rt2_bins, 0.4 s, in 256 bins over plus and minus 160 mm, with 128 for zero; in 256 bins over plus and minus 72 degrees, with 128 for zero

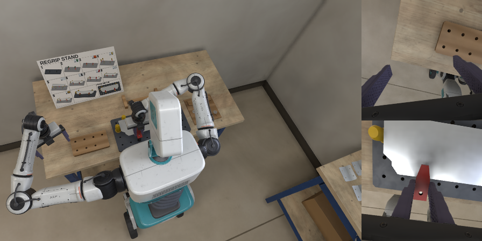R 335 4 76, 0 0 -100, -4 -100 0, 27. L 354 422 169, 1 0 -100, 35 -94 0, 128. Base. Camera -234 197 1328, 39 -32 -87, -40 -90 15

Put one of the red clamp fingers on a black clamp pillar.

0 128 128 121 128 128 128 255 128 128 128 128 128 128 0 128 128 128
